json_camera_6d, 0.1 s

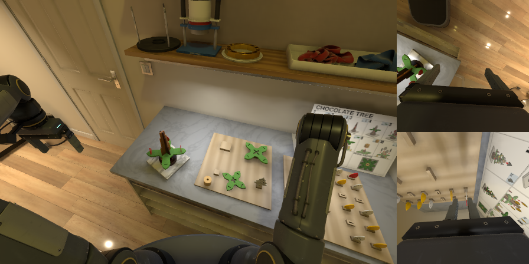R 621 126 730, 54 72 44, 35 -66 66, 22. L -473 58 533, 0 70 71, -100 2 -2, 110. Base. Camera 1585, 0 -70 -71
{"right": {"position": [0.621, 0.126, 0.730], "rotation": [-0.766, 0.204, 0.609, 0.348, -0.665, 0.661], "gripper": 0.022}, "left": {"position": [-0.473, 0.058, 0.533], "rotation": [0.026, 0.709, -0.704, -1.000, 0.018, -0.018], "gripper": 0.110}, "base": [0.000, 0.000, 0.000]}

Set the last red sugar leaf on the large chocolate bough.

{"right": {"position": [0.624, 0.128, 0.731], "rotation": [-0.768, 0.202, 0.608, 0.349, -0.664, 0.661], "gripper": 0.022}, "left": {"position": [-0.469, 0.057, 0.532], "rotation": [0.025, 0.710, -0.704, -1.000, 0.016, -0.019], "gripper": 0.110}, "base": [-0.016, -0.044, 0.001]}
